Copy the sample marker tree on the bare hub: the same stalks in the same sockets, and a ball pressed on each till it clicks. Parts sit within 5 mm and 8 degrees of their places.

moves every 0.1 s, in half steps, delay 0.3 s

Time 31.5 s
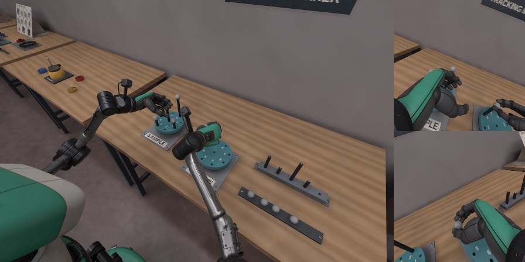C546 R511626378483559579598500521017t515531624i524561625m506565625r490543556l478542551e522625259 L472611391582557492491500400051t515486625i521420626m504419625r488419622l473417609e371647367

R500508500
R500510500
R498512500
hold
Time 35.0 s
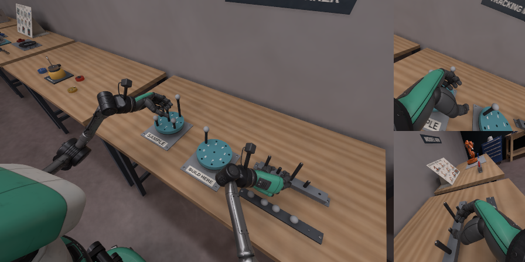C546 R575641333558552563573500432023t515528624i523566625m506566625r490540566l478539560e526631238 L472611391582557492491500400051t515486625i521420626m504419625r488419622l473417609e371647367

R507502497
hold
hold
hold
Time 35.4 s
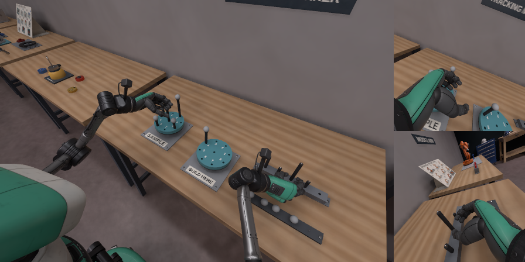C546 R584643330561552560570500429023t515528624i523565625m506566625r490540566l478539560e526631237 L472611391582557492491500400051t515486625i521420626m504419625r488419622l473417609e371647367

hold
R508510510
R518518520
R526520525e498494528
R524514523e499486524
R513504515
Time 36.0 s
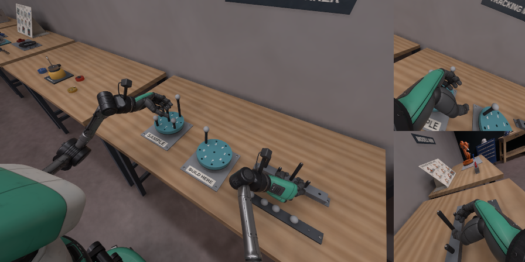C546 R586645332561552560570500429023t515528624i523565625m506566625r490540566l478539560e526632239 L472611391582557492491500400051t515486625i521420626m504419625r488419622l473417609e371647367

hold
hold
Rt500503500i500499500m500497500
Rt500505500i500496500m500495500
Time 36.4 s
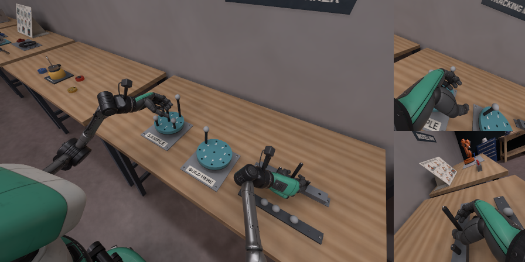C546 R589647335561552560570500429023t515528624i523565625m506566625r490540566l478539560e526630243 L472611391582557492491500400051t515486625i521420626m504419625r488419622l473417609e371647367

Rt500505500
Rt500505500i500496500m500495500
Rt500504500i500496500m500495500
Rt500504500i500496500m500495500
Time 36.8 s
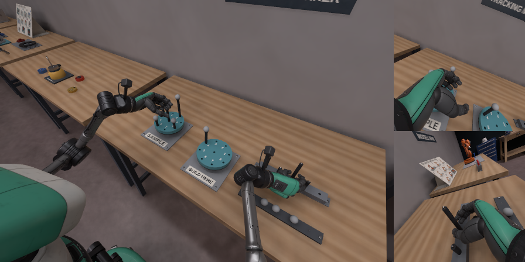C546 R589647335561552560570500429017t515531624i523563625m506562625r490540566l478539560e526630243 L472611391582557492491500400051t515486625i521420626m504419625r488419622l473417609e371647367

Rt500505500i500496500m500495500
Rt500500499i500496500m500500499
Rt500504499i500499500m500498499
Rt501509497i499498499m500496498r500500497l501500498
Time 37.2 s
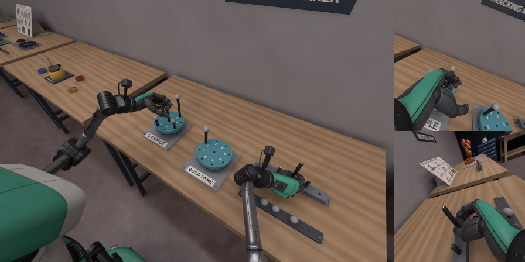C546 R589647335561552560570500429008t515535625i524559625m506558626r490540566l478539560e526630242 L472611391582557492491500400051t515486625i521420626m504419625r488419622l473417609e371647367

Rt501511497
Ri499496498m500495498r500500497l501501497
R500496500r500500497
R500480500r500500497l501500498
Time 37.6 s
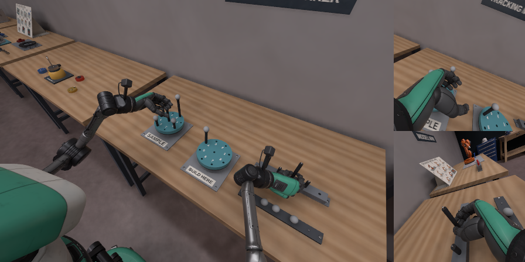C546 R589647335561552560570500429007t515536624i523558626m506557625r490540565l479539559e526630242 L472611391582557492491500400051t515486625i521420626m504419625r488419622l473417609e371647367

R498462498m499495498r500500497l500500498
R490444490500494500500
R481434482500490500500r500501497l500500498
R468440487500484500500
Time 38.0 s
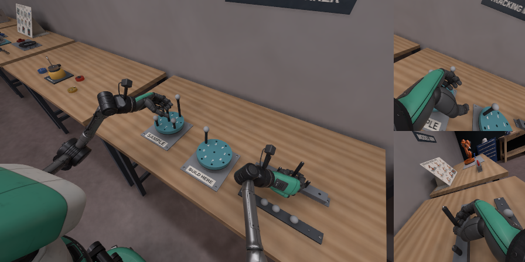C546 R589644335561552560570500429007t515536624i523558625m507557625r490540561l479540555e526629243 L472611391582557492491500400051t515486625i521420626m504419625r488419622l473417609e371647367

R455456501498478500500r500501498l500501498
R445472522498472500500
R440486535498466500500r499501498l500501498
R441496541498464500500
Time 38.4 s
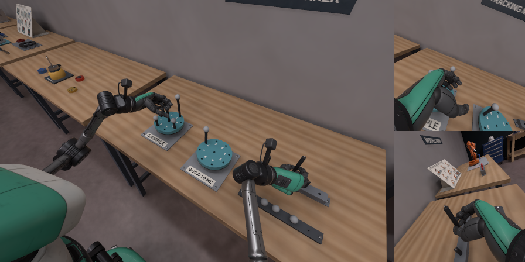C546 R582632333554552566578500437007t515536624i523558625m506557625r490541558l479540553e527626236 L472611391582557492491500400051t515486625i521420626m504419625r488419622l473417609e371647367

R445500542498464502500
R447500542500464502500r500502499l500501499
R449502541500464502500
R451502541498464500500
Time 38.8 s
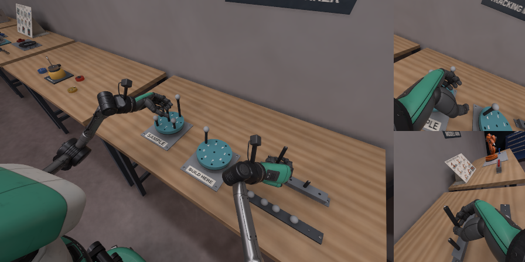C546 R570630341538553576590499456007t515536624i523558625m506557625r490542556l478541551e527625234 L472611391582557492491500400051t515486625i521420626m504419625r488419622l473417609e371647367

R451502541498464500500
R449502543498464502500e500494502
R446502546498464502500
R443502550500466500500
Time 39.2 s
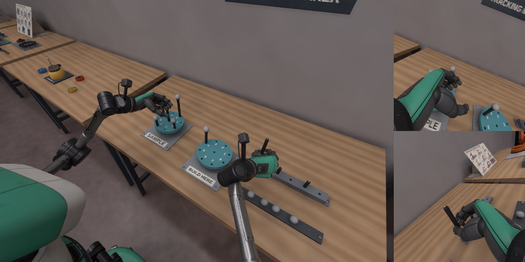C546 R559631350517554582598499480007t515536624i523558625m506557625r490543555l478542551e527626233 L472611391582557492491500400051t515486625i521420626m504419625r488419622l473417609e371647367

R438508553500466500500
R436510557498470500500
R434510556498476500500
R446514544500486500500
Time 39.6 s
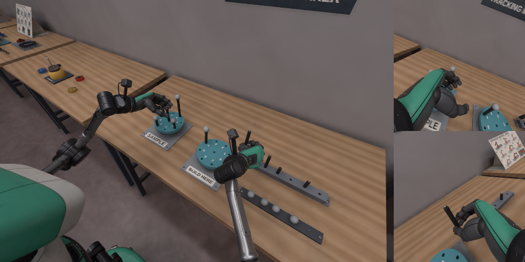C546 R546632361495555583600499506007t515536624i523558625m506557625r490543555l478542551e527625236 L472611391582557492491500400051t515486625i521420626m504419625r488419622l473417609e371647367

R466516526
R485510511
hold
hold
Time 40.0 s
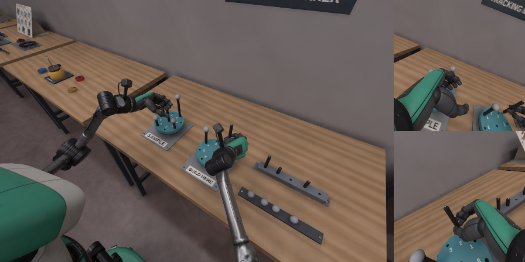C546 R534635371483556581598499521007t515536624i523558625m506557625r490543555l478542551e526627244 L472611391582557492491500400051t515486625i521420626m504419625r488419622l473417609e371647367

R498500498
hold
hold
hold
R500500500
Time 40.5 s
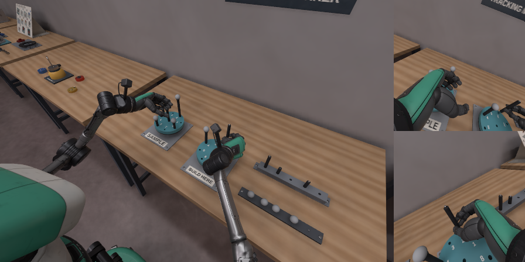C546 R532636372483556581598499521007t515536624i523558625m506557625r490543555l478542551e526628245 L472611391582557492491500400051t515486625i521420626m504419625r488419622l473417609e371647367

R500504500
R500508500
R500510500
R500510500
R498510498
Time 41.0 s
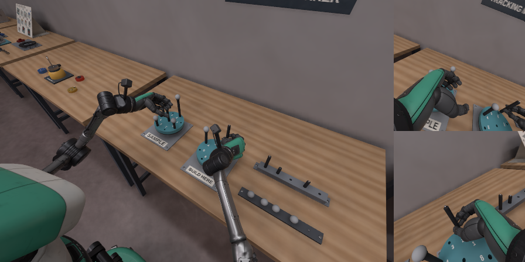C546 R533637372483556581598499521007t515536624i523558625m506557625r490543555l478542551e526628245 L472611391582557492491500400051t515486625i521420626m504419625r488419622l473417609e371647367

R498510498
R500510500
R500510500t499509497
hold
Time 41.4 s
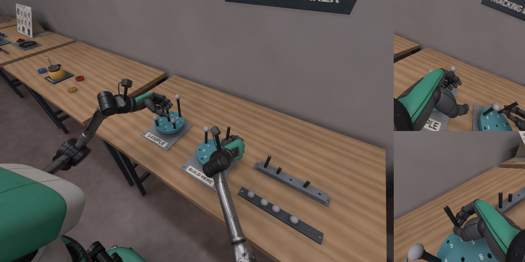C546 R533639372483556581598499520006t515536624i523558625m506557625r490543555l478542551e526629245 L472611391582557492491500400051t515486625i521420626m504419625r488419622l473417609e371647367

hold
hold
hold
R500500500t500507498i500497499m500497499
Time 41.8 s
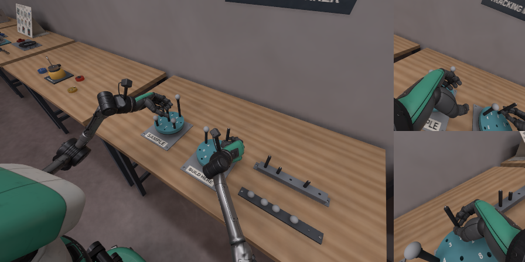C546 R533641372483556581598499521006t515536624i523558625m506557625r490543555l478542551e526630245 L472611391582557492491500400051t515486625i521420626m504419625r488419622l473417609e371647367

R500502500t500502500i500499500m500499500
Rt500499500i500501500m500501500
R501500494t500499500i500501500m500501500
R509498475t500498500i500502500m500502500
R520498453t500498500i500503500m500503500
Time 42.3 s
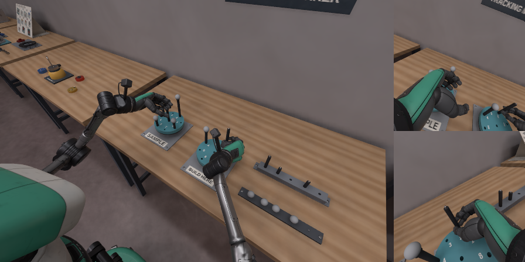C546 R533641372483556581598499521008t515535625i524559625m506557626r490543555l478542551e526630245 L472611391582557492491500400051t515486625i521420626m504419625r488419622l473417609e371647367

R537500428500498500500t500495500i500506500m500507500r500499502l500499501
R550504412t500490500i500511500m500512500r500498504l500498504
R560506404498498502500t500488500i500511500m500512500r500497505l501498506e495482401
R560506404i500507500r500499506l501499504
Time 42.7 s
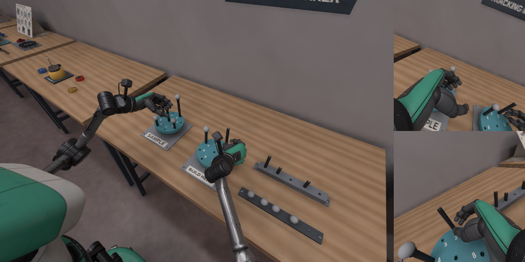C546 R535641367483556581598499520012t515533625i524561625m506559626r490543555l478542551e526629240 L472611392582557492491500400051t515486625i521420626m504419625r488419622l473417609e371647367

R560504404498498500500
R560510404498496500500r500501503l500500502
R562508404r500500502
R562506404498498500500r500500502
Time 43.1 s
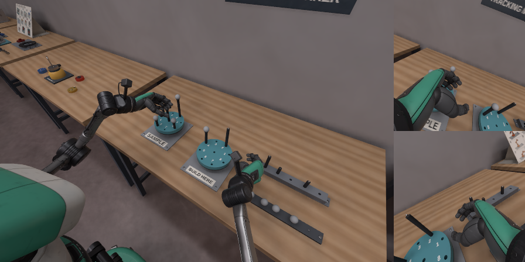C546 R548642345482557581598500522037t515521625i524573625m506573626r490541562l478540556e524626215 L472611391582557492491500400051t515486625i521420626m504419625r488419622l473417609e371647367

R560506404l501500501
R560506404498498500500r500499501
R562508404498498500500r500499501l500500501
R561508406498498500500l500499501
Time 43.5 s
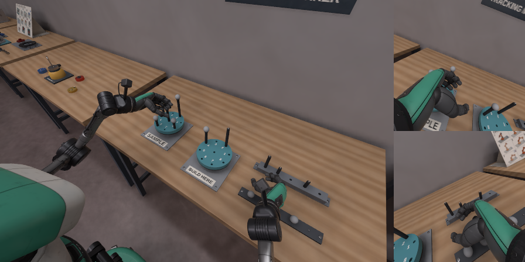C546 R561644325481558580597500523038t515520625i524573625m506573626r490541565l478540558e518623199 L472611391582557492491500400051t515486625i521420626m504419625r488419622l473417609e371647367

R559510408498498500500e475496462
R554512415
R541514437
R528514461
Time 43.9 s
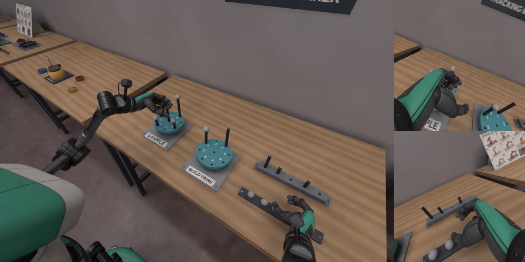C546 R572646307480558579597500524038t515520625i524573625m506573626r490540566l478539559e513621191 L472611391582557492491500400051t515486625i521420626m504419625r488419622l473417609e371647367

R514510482
hold
hold
hold
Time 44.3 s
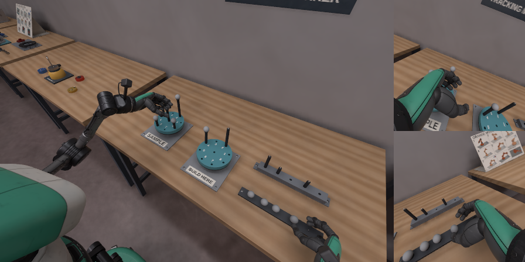C546 R581648293480559579597500525038t515520625i524573625m506573626r490540566l479539559e510621187 L472611391582557492491500400051t515486625i521420626m504419625r488419622l473417609e371647367

R496506507
R495514517
R493522527
R491526533
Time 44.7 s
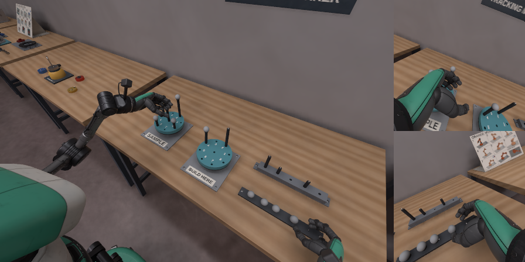C546 R582649292480559578597500525038t515520625i524573625m506573626r490540566l479539559e510621187 L472611391582557492491500400051t515486625i521420626m504419625r488419622l473417609e371647367

R493524527
R495518517
R496508507
hold
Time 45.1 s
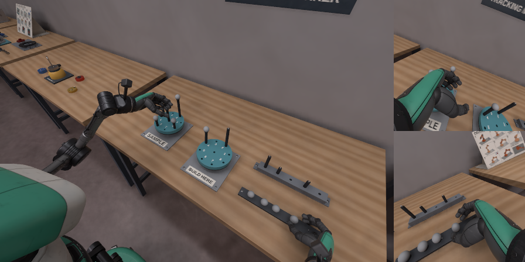C546 R580654298480559578597500525038t515520625i524573625m506573626r490540566l479539559e512621189 L472611391582557492491500400051t515486625i521420626m504419625r488419622l473417609e371647367

hold
Rt500504500i500498500m500497500
Rt500509500i500492500m500491500
Rt500503500i500497501m500497500
Rt501506499i500497500m500497499r500500499l500500499
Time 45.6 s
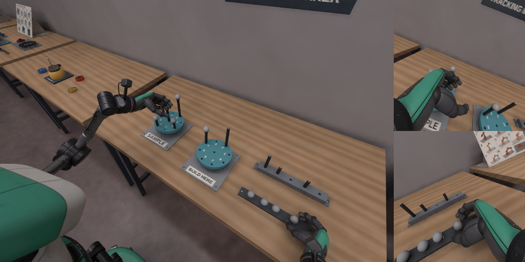C546 R580656300480559578597500525038t515520625i524573625m506573626r490540566l479539559e513622190 L472611391582557492491500400051t515486625i521420626m504419625r488419622l473417609e371647367

Rt500502500i500498500m500497500r500501500l501500500
Rt500504500i500494500m500495500
Rt500504500m500495500r500500501l500500501
Rt500503499i500498499m500498499
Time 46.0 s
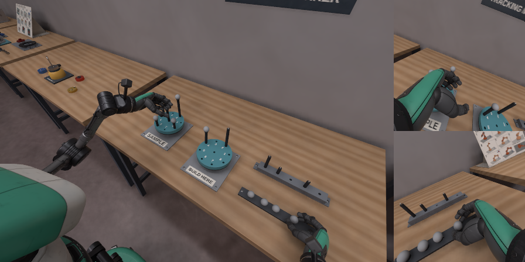C546 R580656300480559578597500525027t515526624i524568626m506568625r490540566l478539559e513622190 L472611391582557492491500400051t515486625i521420626m504419625r488419622l473417609e371647367

Rt501507498i499498499m500497498r500500498l500501498
Rt501511497i499497499m500495498r500500497
Rm500495498r500500497l501501497
Ri500496499m500494498r500500497l501500498
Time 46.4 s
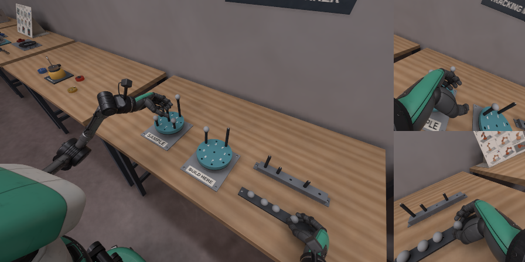C546 R580656300480559578597500525019t515529624i524563625m506564625r490540566l478539560e513622190 L472611391582557492491500400051t515486625i521420626m504419625r488419622l473417609e371647367

R500496500t500507498i500497499r500500497l501500498
R497486504r500500497l500500498
R492474511m500495498r500500497l500500498
R477464532l500500498
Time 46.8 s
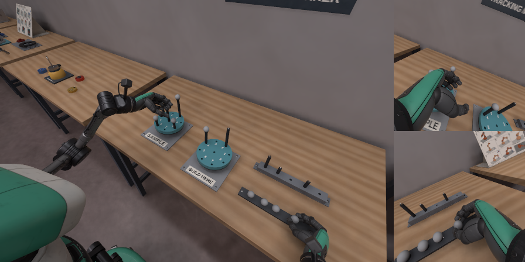C546 R580656300480559578597500525017t516531624i523563625m506564625r490540563l479540557e513622190 L472611391582557492491500400051t515486625i521420626m504419625r488419622l473417609e371647367

R464458556r500501497l500501498
R453458574
R448456579
R445456583500502500500r499501498l500501498
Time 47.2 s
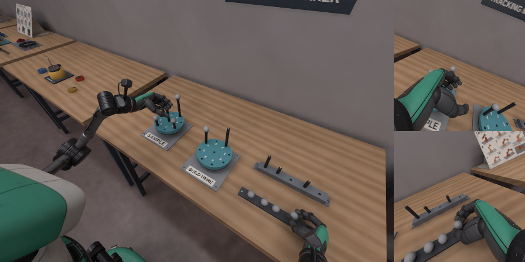C546 R578651303480559578597500525017t515530624i524562625m506564625r490540559l479540554e513622191 L472611391582557492491500400051t515486625i521420626m504419625r488419622l473417609e371647367

R443456582
R443456582
R445456583500502500500t499508498r500502499e526498562
R445454583
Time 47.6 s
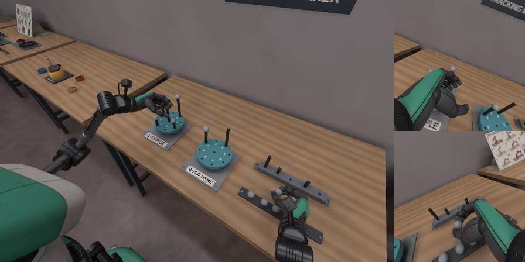C546 R567642319480559578597500524017t515530624i524562625m507564625r490541557l478541552e518623198 L472611391582557492491500400051t515486625i521420626m504419625r488419622l473417609e371647367

R445454583502502498500
R445458583
R445456583500502500500
R443456582
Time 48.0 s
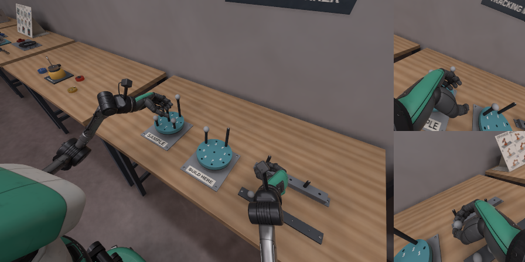C546 R554632339481559579597500523017t515531624i524562625m507564625r490543555l478542551e525623216 L472611391582557493491500400051t515486625i521420626m504419625r488419622l473417609e371647367

R443456582500502500500
R445460581e497480589
R448466575e491478584
R460478559
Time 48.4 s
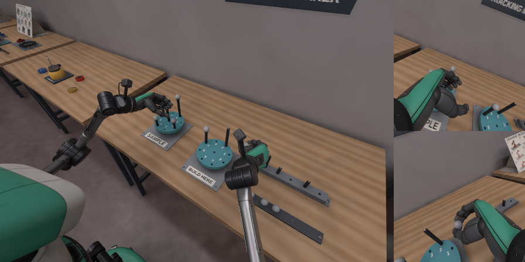C546 R542623357482559579598500522017t515531624i524562625m507564625r490543555l478542551e527622235 L472611391582557493491500400051t515486625i521420626m504419625r488419622l473417609e371647367

R474492540
R488498520
hold
hold
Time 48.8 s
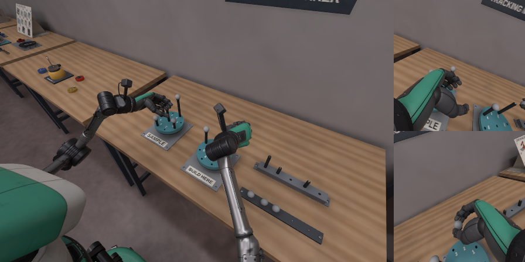C546 R533617370482559579598500522017t515531624i524562625m507564625r490543555l478542551e525619247 L472611391582557492491500400051t515486625i521420626m504419625r488419622l473417609e371647367

Rt501507498
hold
hold
R500504498
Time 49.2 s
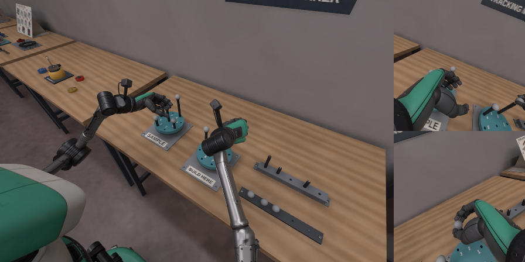C546 R532617373483559579598500522017t515531624i524562625m507564625r490543555l478542551e525619250 L472611391582557492491500400051t515486625i521420626m504419625r488419622l473417609e371647367

R500508498
R500510500
R500512500
R498514500
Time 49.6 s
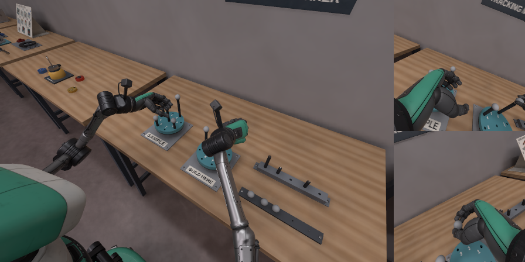C546 R532618373483559579598500522018t515530624i524562625m507564625r490543555l478542551e525619250 L472611391582557492491500400051t515486625i521420626m504419625r488419622l473417609e371647367

R498510500
hold
Rt500509498i499496499m499494499
Rt500510497m499494498
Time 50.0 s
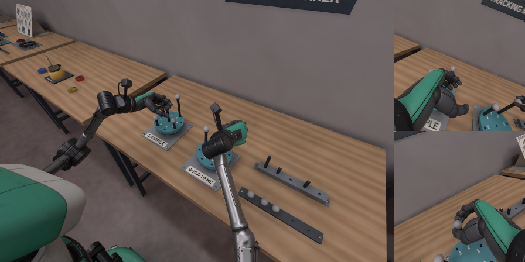C546 R532620373483559579598500522017t516531624i524562625m507564625r490543555l478542551e525620249 L472611391582557492491500400051t515486625i521420626m504419625r488419622l473417609e371647367

Rt500508498m500495499
R502504500t500502499i500499499m500499499
R502502500t500499500i500501500m501501500
Rt500498500m500502500
R500500500t500498500i500502500m500502500
Rt500498500i500502500m500503500
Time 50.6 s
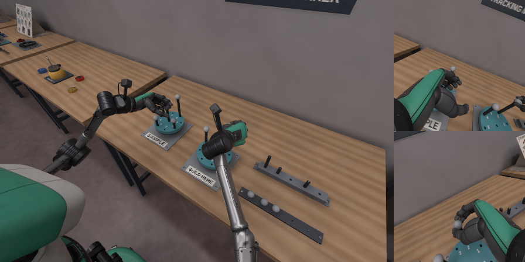C546 R532620373483559579598500522019t516530624i524563625m506565625r490543555l478542551e525620249 L472611391582557492491500400051t515486625i521420626m504419625r488419622l473417609e371647367

R499494494t500495500i500507500m500506500r500499501l500499501
R502488478t499493500i500508500m500506500r500499502
R508484461500504500500m500505500r500498506l501498505
R512488441502514500500r500499504l501499504
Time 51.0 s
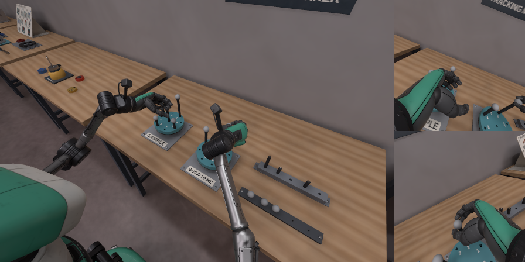C546 R532620372483559579598500522026t516527624i524567625m507568625r490543556l478542551e525620249 L472611391582557492491500400051t515486625i521420626m504419625r488419622l473417609e371647367

R512494431502526498500t500503501i500498501m500497500r500498508l501499507
R516506438502532498500t500505501i500497501m500495500r500499506
R520514451502534500500i500496500m500495500
R522522463502536500500t500501500i500498500m500499500
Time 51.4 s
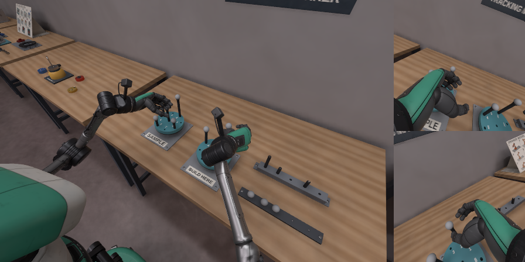C546 R535618361491558581599499512035t515522624i524572625m507572625r490541562l479540556e526620241 L472611391582557492491500400051t515486625i521420626m504419625r488419622l473417609e371647367

R524526472502536498500t500506498i499496499m500497499r500500499l500500499
R525528478502534498500t500502500i500498500m500498500r499500500l500499500
R524528480504534499500t500503500r500500499l500499500
R526530483504536499500t500506499i500497499m500497499r500500498l500500499
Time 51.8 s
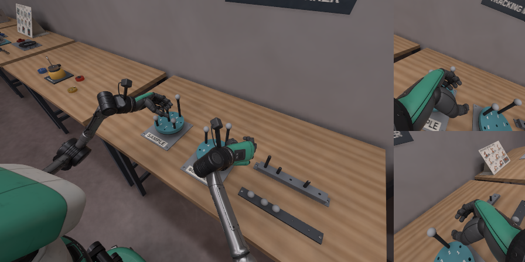C546 R539621353509557582599499489027t515526625i524569625m507568625r490540566l479539560e527620238 L472611391582557492491500400051t515486625i521420626m504419625r488419622l473417609e371647367

R525530485502536498500t500499500i500499500m500499500r500500501l500501500
R527530489502536500500r500500501
R529532489502536500500m500501501e496502530
R531536488502534498500e495494527
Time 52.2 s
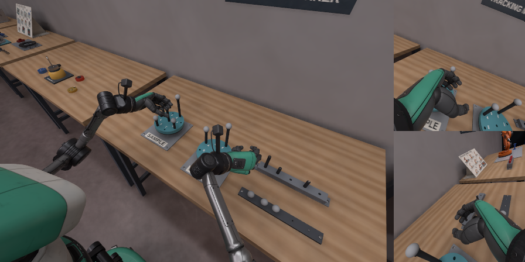C546 R546627349531554578593499464018t515532624i524565625m507565624r490540565l478539559e526622241 L472611391582557492491500400051t515486625i521420626m504419625r488419622l473417609e371647367

R533536488502534498500e495490527
R541542488504532499500e495488526
R545548489502528498500e496488522
R542538494500518500500e495484513
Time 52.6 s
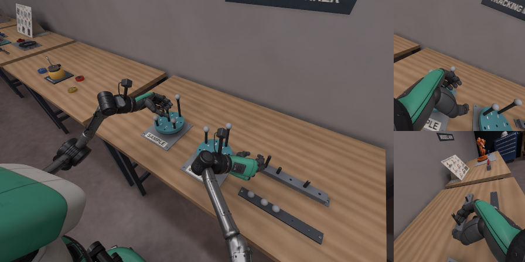C546 R554635346552552567579499439023t515528624i524566625m507566625r490540566l478539559e525622248 L472611391582557493491500400051t515486625i521420626m504419625r488419622l473417609e371647367

R531526498e497486505
R516512499e500492500
R504506499500500500500e500498500
hold
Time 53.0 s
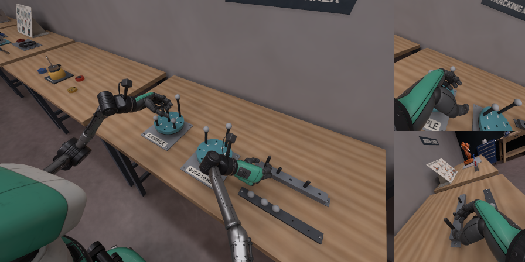C546 R563643344561551560570500429023t515528624i524566625m507566625r490540566l478539559e524619251 L472611391582557492491500400051t515486625i521420626m504419625r488419622l473417609e371647367

hold
hold
hold
hold
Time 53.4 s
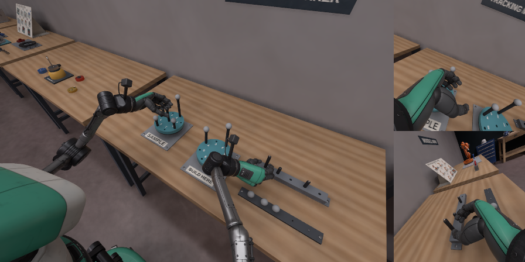C546 R564644344561551560570500429023t515528624i524566625m507566625r490540566l478539559e524619251 L472611391582557492491500400051t515486625i521420626m504419625r488419622l473417609e371647367

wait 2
R509508508e498494508
R519516518e495488517
R526516525e493494523
R524510523
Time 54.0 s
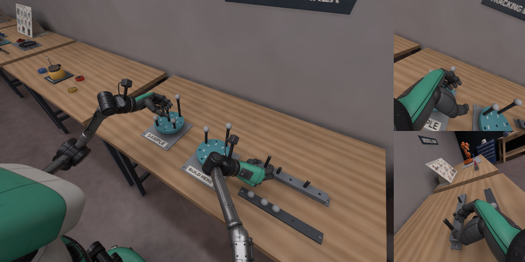C546 R564644344561551560570500429023t515528624i524566625m507566625r490540566l478539559e524619251 L472611391582557492491500400051t515486625i521420626m504419625r488419622l473417609e371647367

R514508513
hold
hold
Rt500503500i500497500m500497500
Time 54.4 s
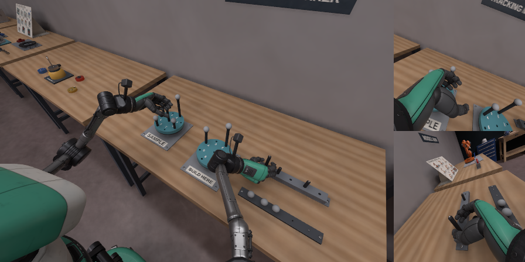C546 R569648349561552560570500429023t515528624i524566625m507566625r490540566l478539559e523618256 L472611391582557492491500400051t515486625i521420626m504419625r488419622l473417609e371647367

Rt500505500i500495500m500495500
Ri500495500m500495500
Rt500504500i500495500m500494500
Rt500504500i500495500m500494500
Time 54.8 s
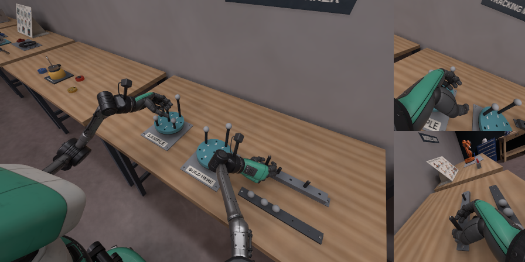C546 R569648349561551560570500429018t515530624i524563625m507563626r490540566l478539559e523618256 L472611391582557492491500400051t515486625i521420626m504419625r488419622l473417609e371647367

Rt500504500i500495500m500494500
Rt500499500i500494500m500499500
Rt500503499i500499499m500498499
Rt500508498i499498499m499496498r500500499l501500499
